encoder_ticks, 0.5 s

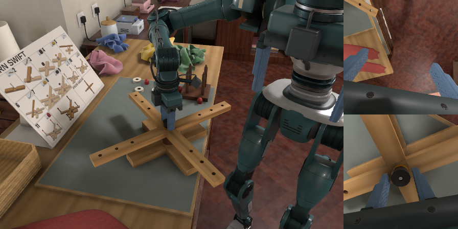R joints 51 60 -61 116 71 -92 75, 394 -270 113, 1 0 -100, 42 91 0, 41. L joints 118 21 -95 73 -67 102 -127, 503 97 416, 0 0 -100, 0 100 0, 110. Torso joints 480. Base. Camera 890 199 645, -59 -54 -59, -67 74 0
2627,2734,1350,3366,2850,1001,2902,41,3387,2283,968,2873,1290,3213,607,110,480,0,0,2048

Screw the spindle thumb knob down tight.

2673,2743,1295,3364,2866,1022,2214,41,3387,2283,968,2873,1290,3213,607,110,480,0,0,2048
